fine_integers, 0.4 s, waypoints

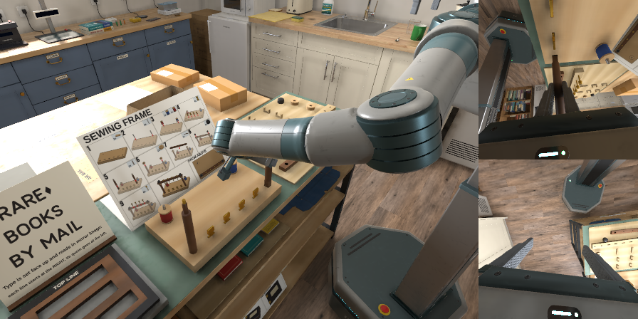R 437 -278 430, 0 0 -100, 0 100 0, 128. L 280 586 138, 26 -66 -71, 93 38 0, 21. Base. Camera -259 1015 679, 67 -41 -62, -53 -85 -2
43735,-27807,43048,-1,-31396,31,12800,27976,58581,13806,13556,20182,-5672,2063,0,0,0

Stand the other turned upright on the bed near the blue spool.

43757,-27821,43038,-1,-31397,14,12800,28053,58608,13287,13560,20180,-5666,32,20,-6,-2
